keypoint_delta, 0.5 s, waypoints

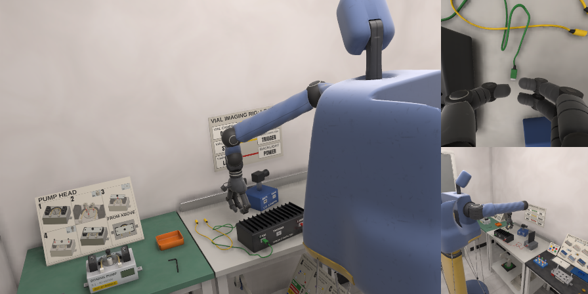R 4 794 1579, 1 100 -1, -51 1 86, 12, tips 0 -18 158, 15 16 160, -15 17 160. Base. Camera 860, -3 29 96, 99 11 0

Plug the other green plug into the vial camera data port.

R501510500498501503499500503t500499500i500500500m500501500 B500500500
